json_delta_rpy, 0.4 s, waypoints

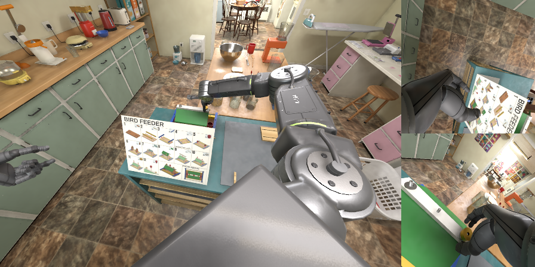R 587 -404 169, -1 0 -100, 74 -68 0, 42, tips 13 12 105, 20 67 106, 6 66 105, -8 34 55, -18 32 50. L 505 202 355, 22 -89 -40, 2 -41 91, 25, tips 13 -13 105, 13 -66 106, 6 -37 62, -8 -34 56, -18 -33 50. Base. Head -35 52. Camera 116 -43 684, 50 -35 -79, -57 -82 0

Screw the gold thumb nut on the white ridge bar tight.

{"right": {"position": {"x": -4.1, "y": 0.3, "z": 0.5}, "rotation": {"roll": 0.4, "pitch": 0.2, "yaw": 48.1}, "thumb": {"thumb_x": 0.1, "thumb_y": -0.7, "thumb_z": 0.0}, "index": {"index_x": 0.0, "index_y": -0.1, "index_z": 0.0}, "middle": {"middle_x": 0.0, "middle_y": 0.1, "middle_z": 0.0}, "ring": {"ring_x": 0.0, "ring_y": 0.0, "ring_z": -0.2}, "little": {"little_x": 0.1, "little_y": 0.0, "little_z": 0.1}}, "left": {"position": {"x": -0.6, "y": -0.8, "z": 0.1}, "rotation": {"roll": 0.1, "pitch": 0.0, "yaw": 0.0}, "grip": 0.32, "thumb": {"thumb_x": 0.1, "thumb_y": 0.1, "thumb_z": 0.0}, "index": {"index_x": 0.0, "index_y": -0.1, "index_z": 0.0}, "middle": {"middle_x": 0.0, "middle_y": 0.0, "middle_z": 0.1}, "ring": {"ring_x": 0.0, "ring_y": 0.0, "ring_z": -0.6}, "little": {"little_x": 0.1, "little_y": 0.0, "little_z": 0.0}}, "head": {"pan": 0.2, "tilt": 0.0}}
